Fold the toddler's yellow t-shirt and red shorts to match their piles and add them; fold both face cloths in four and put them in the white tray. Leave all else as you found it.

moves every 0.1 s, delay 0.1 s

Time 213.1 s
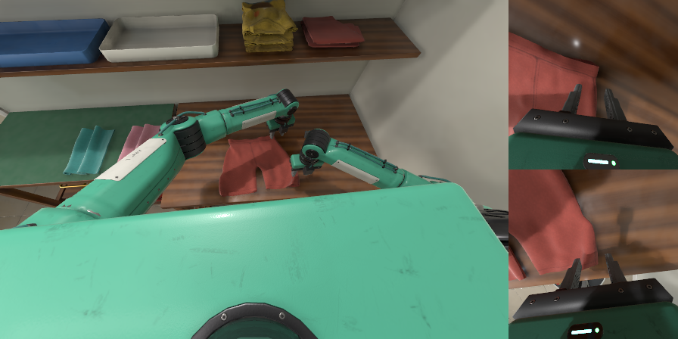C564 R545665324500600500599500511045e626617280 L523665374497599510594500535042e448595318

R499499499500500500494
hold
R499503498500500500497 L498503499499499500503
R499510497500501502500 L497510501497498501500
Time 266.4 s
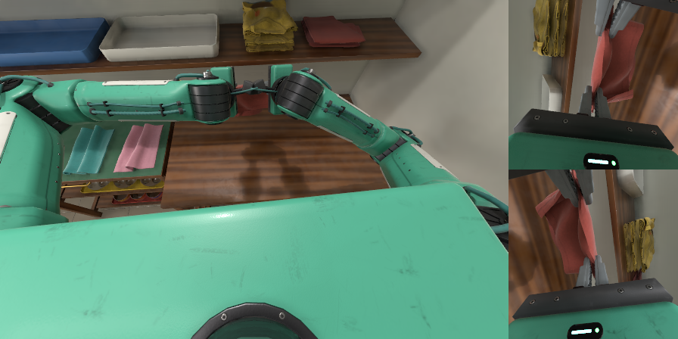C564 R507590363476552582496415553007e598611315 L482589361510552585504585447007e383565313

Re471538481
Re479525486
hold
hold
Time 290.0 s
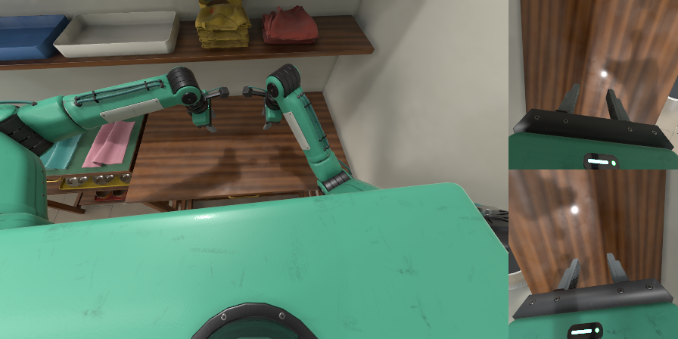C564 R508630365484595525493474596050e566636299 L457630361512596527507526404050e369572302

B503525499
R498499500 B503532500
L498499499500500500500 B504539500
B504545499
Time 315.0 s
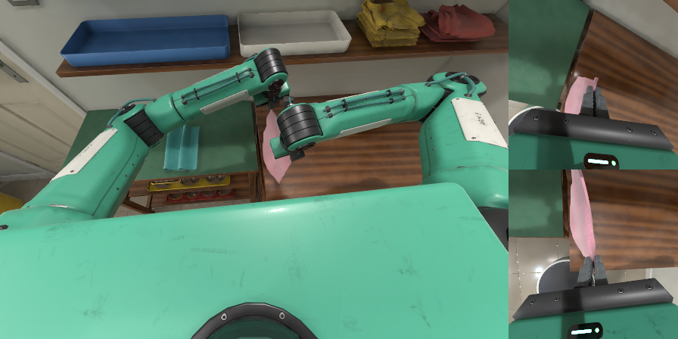C564 R529619322512593534594478526005e610569327 L516619372509591540594479525003e423589321

R522512501499500499500e526491484 L523512502
R521514502498501499500 L522512502499500498500
R522516501498501498500 L523515502498501498500
R524518501499500497500 L523518501497501497500
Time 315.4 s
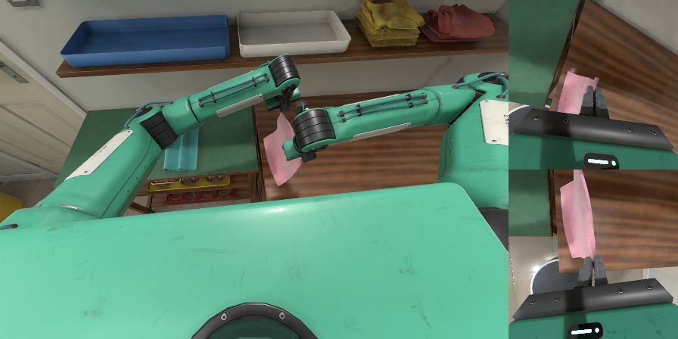C564 R538625323514594532594477525005e621568319 L525625373512592538594478525003e432591321

R524521501499500497500 L523522501496501497500
R524524501498501498500 L522524501496501496500
R523525502498501498500 L523524502497501496500
R521523502498500498500 L522523502497501497500
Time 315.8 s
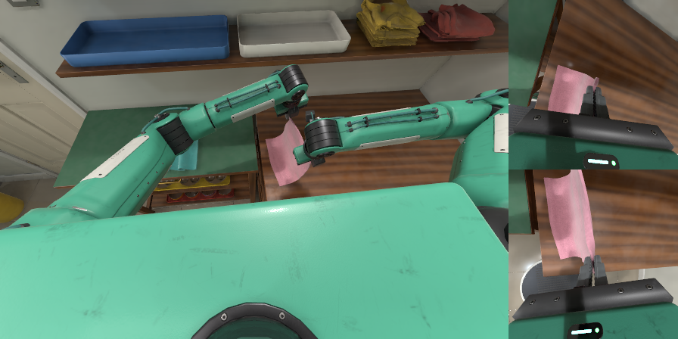C564 R548635324517594529594475525005e630570311 L535635374516593532594475525003e441595319

R519521502498500498500 L520521501497501497500e521503496
R517519501499501498500 L518519501497501497500
R516518501499501497500 L516518502498501497500
R514518501 L515518502498501497500
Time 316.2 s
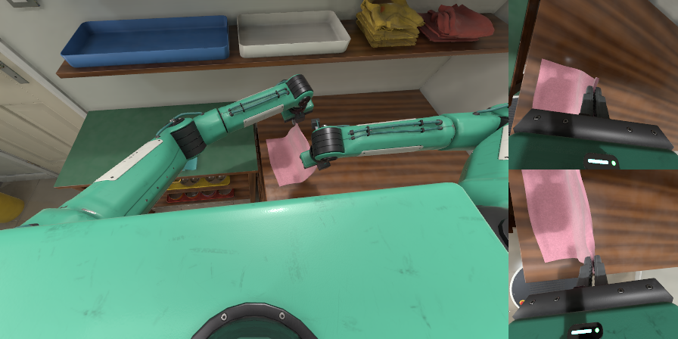C564 R556645326521594527593473525005e634572305 L543645376520594527593473525003e450597317

R514517502498501498500 L513516502498500497500
R512515501498501498500 L511514501498500497500
R507509500 L506508500
hold
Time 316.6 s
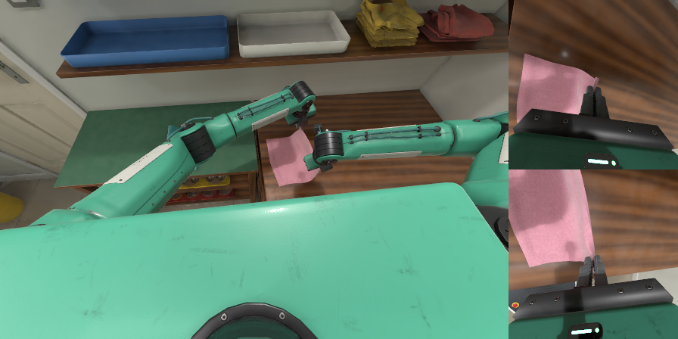C564 R561651326523594524592471525005e636574302 L548651377523594524592471525003e455599315

hold
L498499499
hold
hold
R499498500
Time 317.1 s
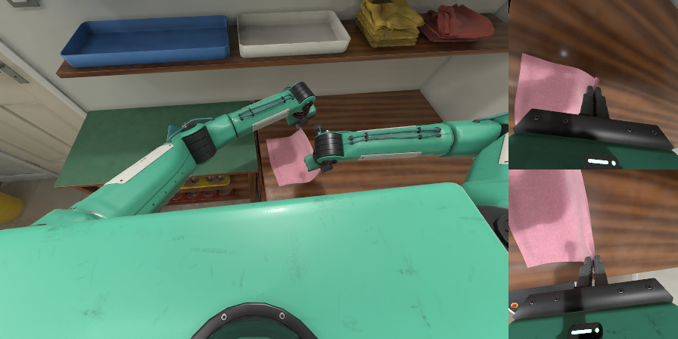C564 R561651326523594524592471525005e636574302 L548651377523594525592471525003e455599315

L499498500
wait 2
R499499499
hold
R493499498500500498500 L493499498500501498500
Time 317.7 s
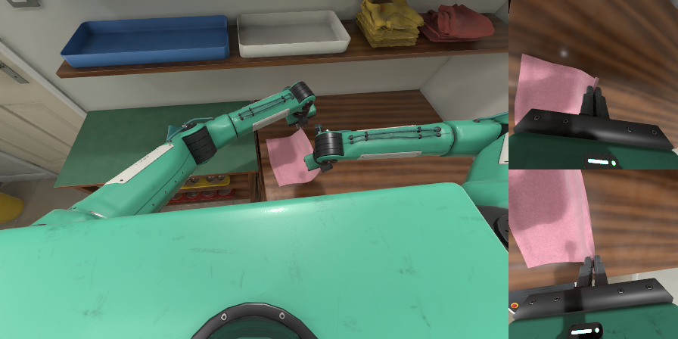C564 R561651327523594524592471525005e636573302 L548651377523594525592471525003e455599315

R483500496500501495500 L482500496500502496500
R474502496501501494500 L473501495500502494500
R472504496501501493500 L470503496499502493500
R473506495501502493500 L471505495499502492500e463514496
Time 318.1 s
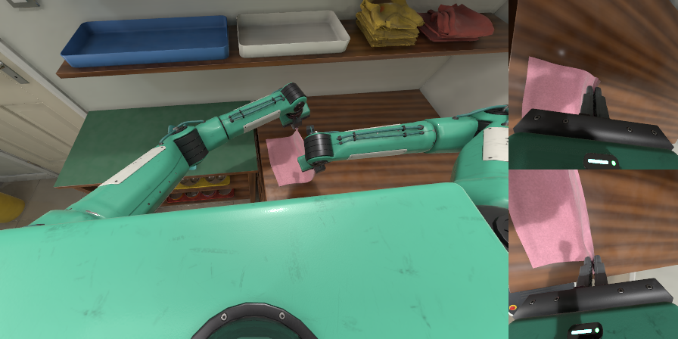C564 R553652326529592525591465524005e625580312 L540652376529593524591465523003e442604314

R474509495501502493500 L472508495499502492500
R473512495501502493500 L473511495500502492500
R474514496501502492500e456516523 L473513495500503492500
R475515496501501492500e455506525 L475516495500503492500
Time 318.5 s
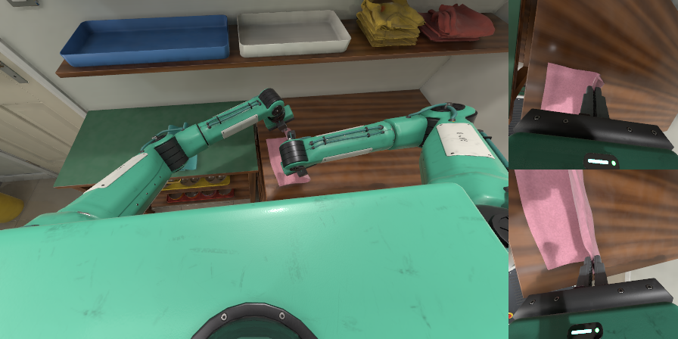C564 R543656324540589525587455520005e608588322 L529655374540589522587456521003e427611310

R477516497501501492500e453499525 L477519496499502491500
R480518496500502493500e454496522 L480520497499502491500
R483519496500502493500e457497518 L483519497500502492500
R487519497501501494500e464502511 L487518497500502493500
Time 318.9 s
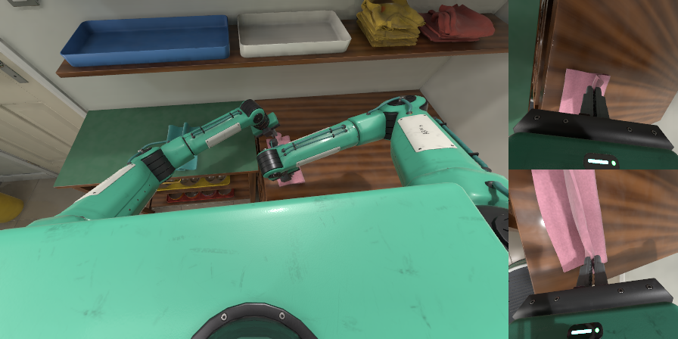C564 R534664323550583524582446518005e589587332 L520664373551584519582446518003e418617303

R491518498501501495500e475509504 L491517497500502495500
R495516498500501496500e483511500 L493516498500501496500
R496515498500501497500e487511499 L495516499500501496500
R497511498500501498500 L497511499500501497500
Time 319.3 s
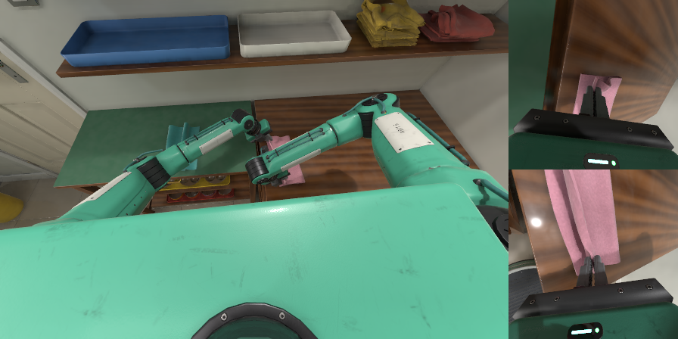C564 R530672322557579524578439516005e580591333 L516672372558579518578439516003e415621300

R499505498500500499500 L499505499
hold
hold
R500500499
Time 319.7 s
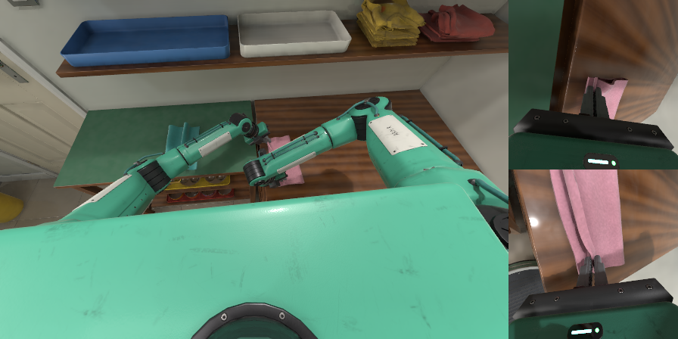C564 R530674322557578524577438516005e579592332 L515674372559579518577439516003e415622299

hold
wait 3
R501499497 L501498497
R502499495500500500505 L501498495500500500514
R502498496 L501497496500500500508
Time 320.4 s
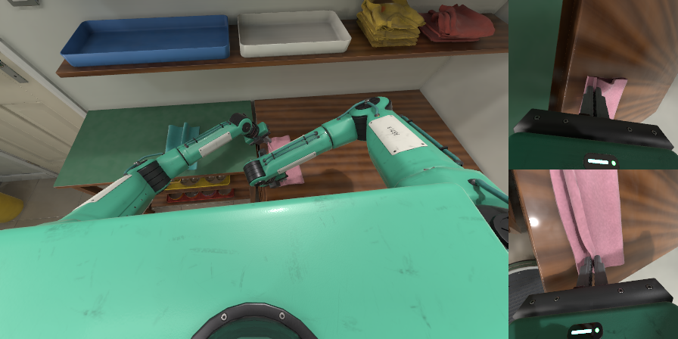C564 R530674321557578524577438516010e580592332 L516673371559579518577439516017e415622299

R500496498500500500514 L500496498500500500506
R499495499e497494503 L499495499
R499494499500500500511e495490505 L498494499500500500521
R498494500 L498494499
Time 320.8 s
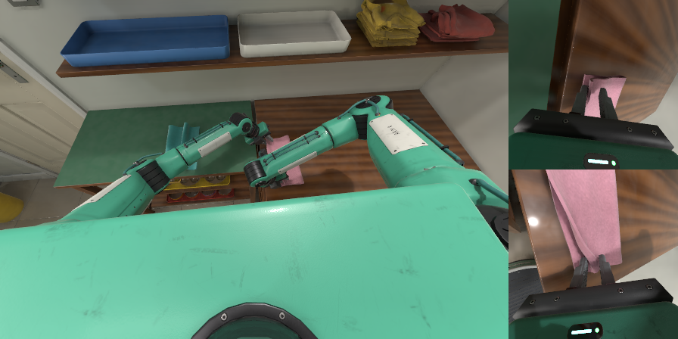C564 R530672321557578524577438516032e579590333 L516672371559579518577439516032e415621299

R498495499 L499495499
hold
hold
L499499500
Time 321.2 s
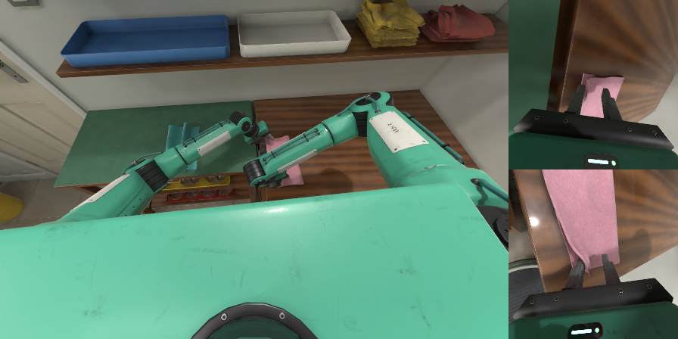C564 R530671321557578524577438516032e579590334 L516671371559579517577439516032e414621299

L499499500500500500504
R499497499 L498497499
R498494499500500500504 L498494498
R496490499e493488506 L495489498
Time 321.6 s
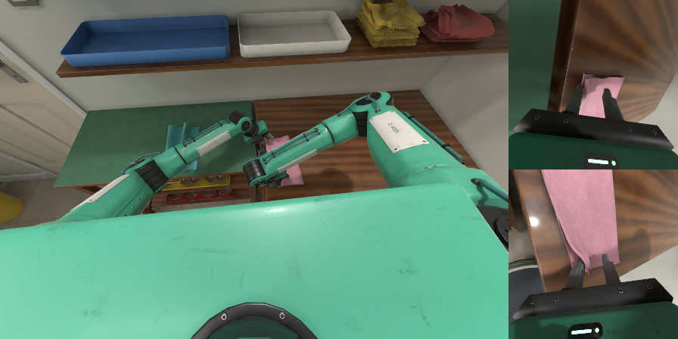C564 R529670321557578524577438516036e578589334 L515670371559579517577439516036e413621299

R495486500e488479510 L493485497
R493482499e489480509 L491482497
R493481498e490482507 L492482497501500500503
R495487498e494487505 L495488497501500500503
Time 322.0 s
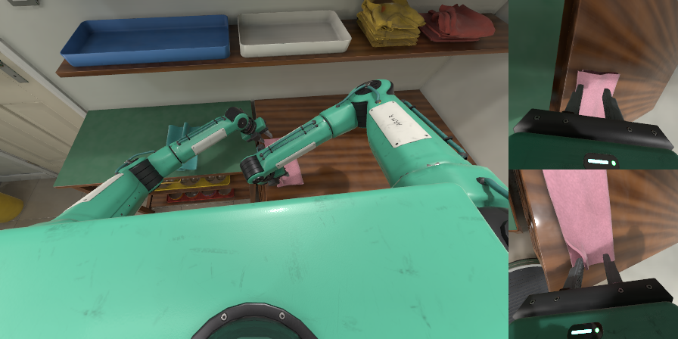C564 R527663321557578525577439516036e574581337 L512663370559579518577439516036e409619299

R499495499500501500503 L499495497500500500503
L500499499499500500503
R500499500500500500495 L500499500500500500503
L500499499500500500495
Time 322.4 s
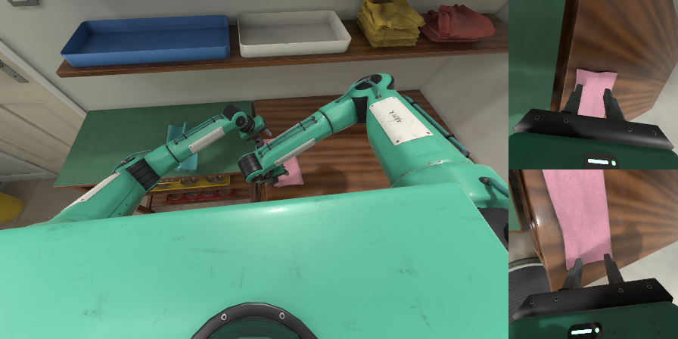C564 R527662321557578524577439516034e573580338 L511662370559579518577439516035e408619299

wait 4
R500500499
R501500499
hold
hold
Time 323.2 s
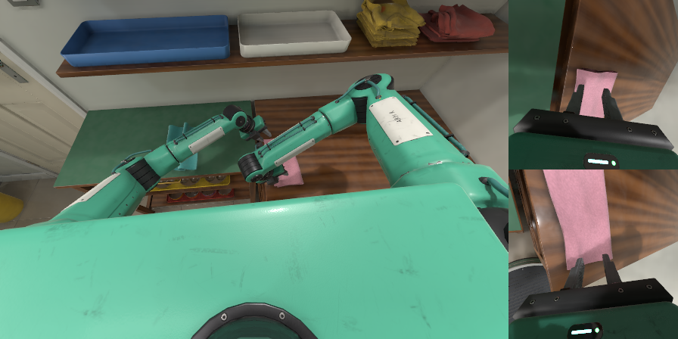C564 R527662321557578524577439516034e574580338 L511662370559579518577439516034e409619299

hold
R508498501498494502504 L498499497502506502505
R516496503496488504503 L495498495504512504504
R520496505495485504500 L495497493505515505500
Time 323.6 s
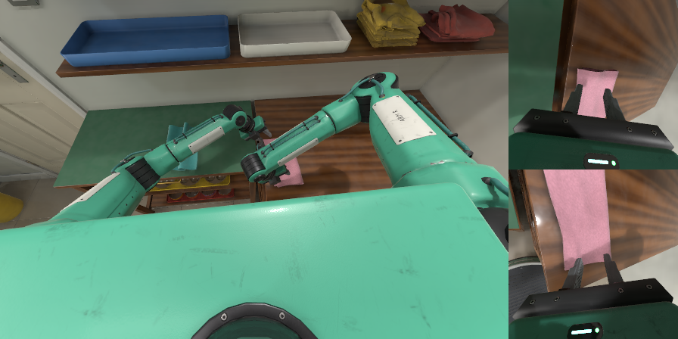C564 R530662322553581526577441524037e579577338 L511662369558580515580440508038e408618300

R519496505494485504500 L496497493505515505500
R518497505494485505500 L496498493505514505500
R517497506494485505503 L497499493505514505503
R515498506495485504500 L498498492505514505500
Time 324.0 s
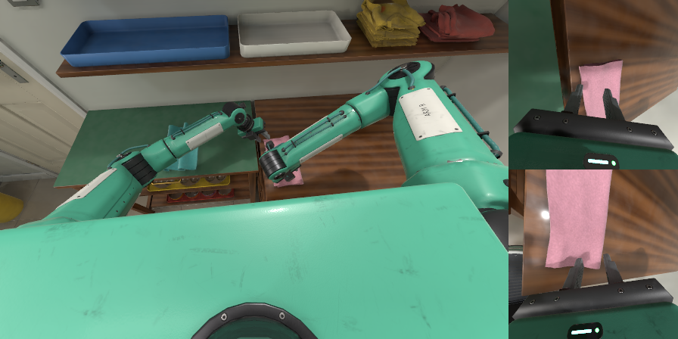C564 R538661325541586530573449546040e592569335 L509662366555583509584447486038e407615302

R514498507495485504500 L499498492505515505504e500490508
R513498507494485505500e534488486 L499499492505515505500
R511498506494485505503e536493483 L499499493505514505500
R509499506494485505500e537499480 L500499492505514505500
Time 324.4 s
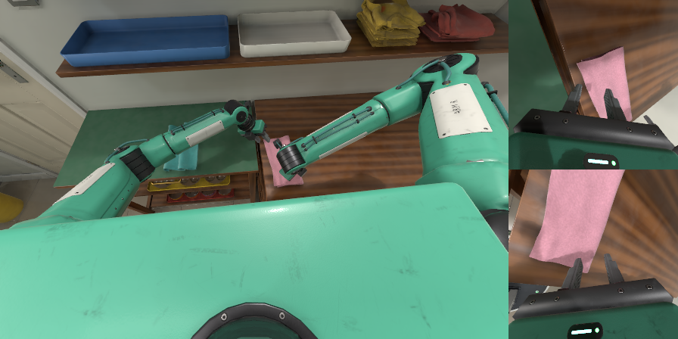C564 R544660328527592530562460568043e606564330 L508662363549587504581456462042e407611305

R508499507495485504500e533501480 L500498492505514506503
R505499508495485504500e528497483 L500498491505514506500
R502499508495485505503e519492487 L500499491505514505500
R500500508495486505500e514491490 L500500492505515505500
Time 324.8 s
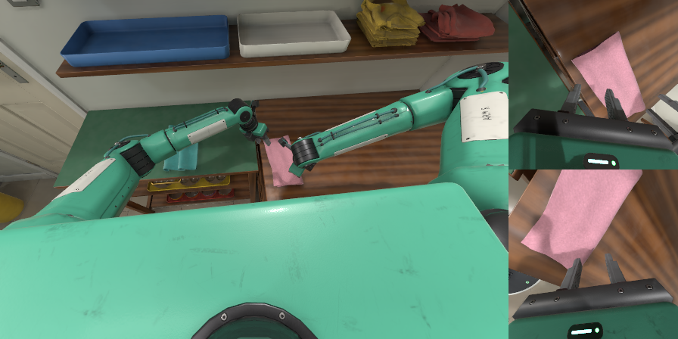C564 R546660332514595527547470583046e618563323 L509662360542591501574466442045e407608308

R499500507495486504500e513496490 L501499492505515505504
R498500508494487504500 L503500490505514505500
R498500509494487504504 L504500490505514505500
R498500510495486504500 L504500490505514505500
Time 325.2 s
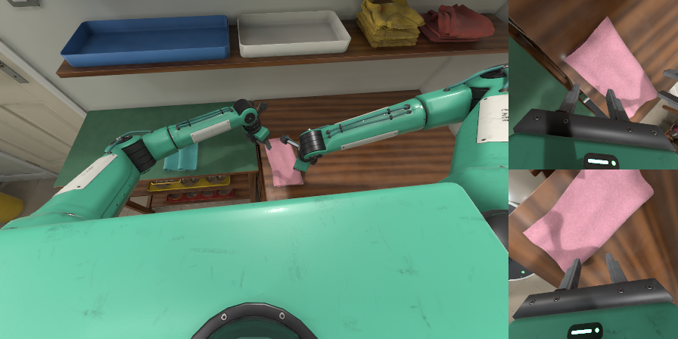C564 R545661335505598521533479592050e623560319 L510662357536593499564475427049e410605310

R498501511495486505500e507497494 L505501489505514505503
R497502511495486505500e506499495 L507502488505514505500
R498502512495486504503 L508502489505515505500
R498503512495486504500 L508501489505515505500
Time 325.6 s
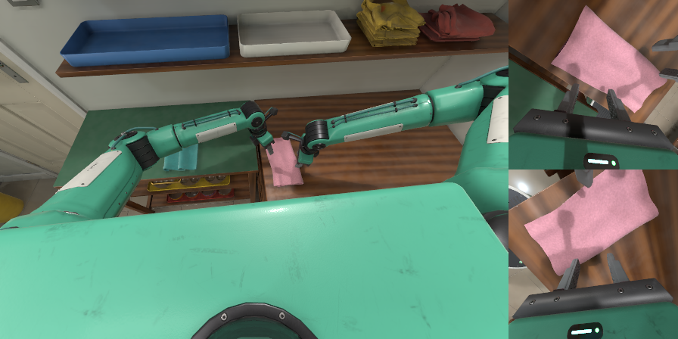C564 R544662341495599513515488598053e625559317 L513663353529596500548485414052e413603312

R497503512495486504500 L508502489505514505503
R496504511495486504500 L510502488505514505500
R496503512495487504503 L510502489505514505500
R496504513495487504500 L511503488505514505500
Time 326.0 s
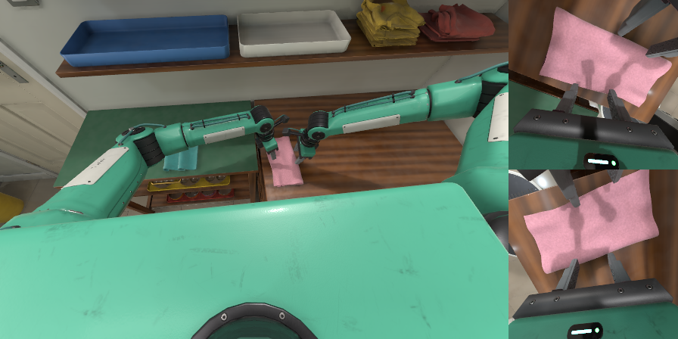C564 R543664346487599504495496600056e624558319 L517664348522598501530495405055e419602315

R496503513495487504500 L510504489505513505500
R497502508497492503500 L506502492503509503500
L502500497501503501504
L499499499
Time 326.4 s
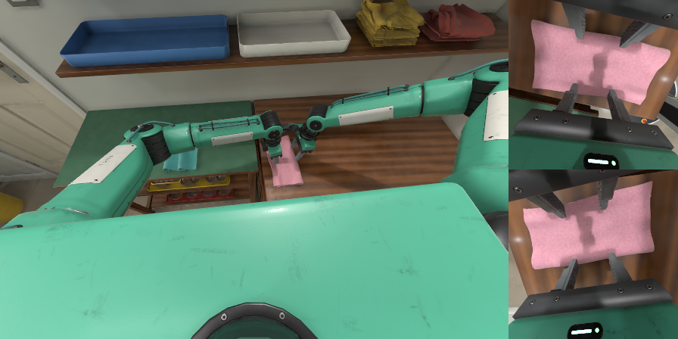C564 R542665350483598497483500599056e622558320 L520665345517598503518500402059e422601316

hold
L499499499500500500497
hold
hold
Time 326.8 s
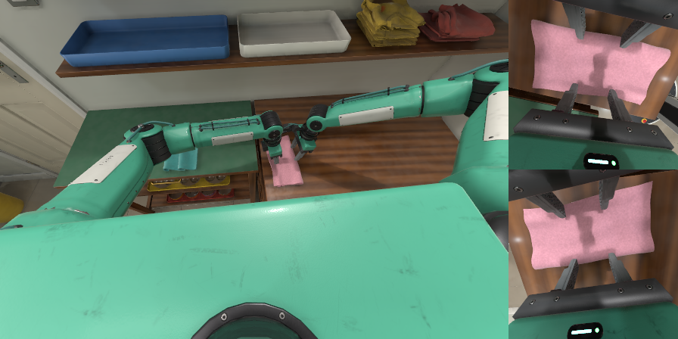C564 R542665350483598497483500599056e622558320 L520665346517598503518500402056e422601316

hold
R499499499500499500500e501504499
Re506518493
Re510528488
Re510531486
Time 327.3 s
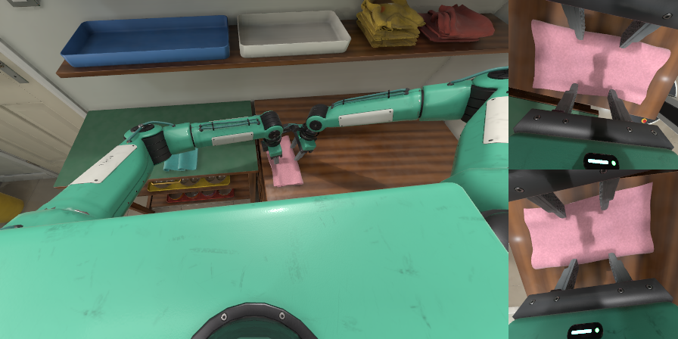C564 R542665350483598497482500598056e625565317 L520666345517598503518500402056e423601316

Re507530487
Re507529486
Re505530486
Re503528487
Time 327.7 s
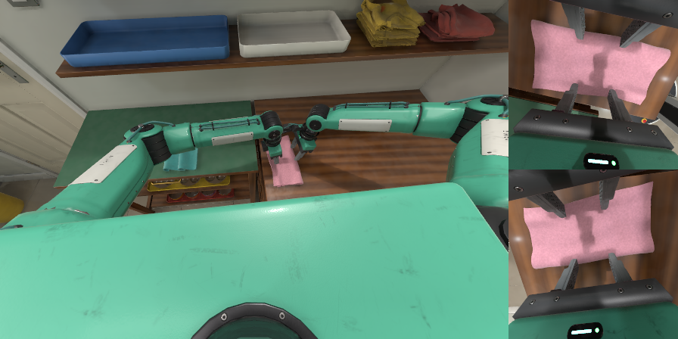C564 R542665350483598497482500598056e628577311 L520665346517598503518500402056e422601316

Re502529486
Re500529486
Re499529486
Re497529486
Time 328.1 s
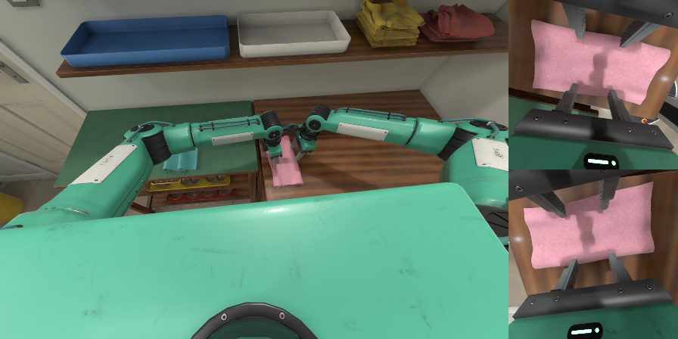C564 R542665350483598497482500598056e629589304 L520666346517598503518500402056e422601316

Re496530486
Re494530486
Re492531485
Re490530485
